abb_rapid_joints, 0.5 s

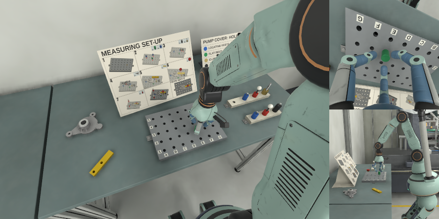R joints 9 8 129 3 34 -92, 341 -56 64, 2 0 -100, 17 99 0, 37, tips 0 -27 146, 23 13 147, -23 13 147. Torso joints 262. Base. Head -18 52. Camera 45 187 624, 59 -19 -79, -31 -95 0
MoveAbsJ [9.2,7.5,128.9,2.6,34.2,-91.7], vmax, fine, tool0;
g_MoveTo 37.2;
Set_thumb [0.0,-26.7,146.3];
Set_index [23.1,13.0,146.7];
Set_middle [-23.2,13.2,146.9];
Set_torso [262.2];
Set_base [0.0,0.0,0.0];
Set_head [-17.8,52.0];

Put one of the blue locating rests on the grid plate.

MoveAbsJ [25.1,0.9,133.4,9.6,24.0,-102.1], vmax, fine, tool0;
g_MoveTo 37.1;
Set_thumb [0.0,-27.3,146.4];
Set_index [23.8,13.3,146.8];
Set_middle [-23.4,13.7,147.1];
Set_base [-0.2,0.0,0.0];
Set_head [-17.7,52.0];
